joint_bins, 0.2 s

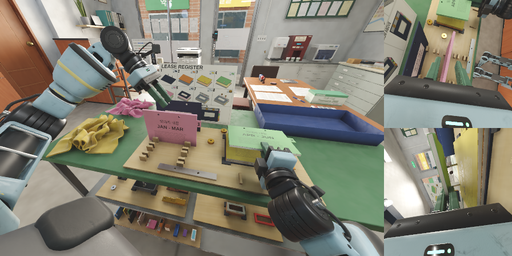R joints 86 20 -63 116 -10 -67 -30, 609 8 88, 93 34 -13, -12 -5 -99, 8. L joints 116 65 -48 92 113 -95 -35, 535 346 199, 21 -58 -79, -93 -36 1, 36. Torso joints 280. Base. Head 32 35. Camera 227 46 378, 70 43 -57, 53 -85 0

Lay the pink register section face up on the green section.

126 128 127 127 126 130 129 0 128 128 128 128 128 128 128 83 128 128 128 128 128 128
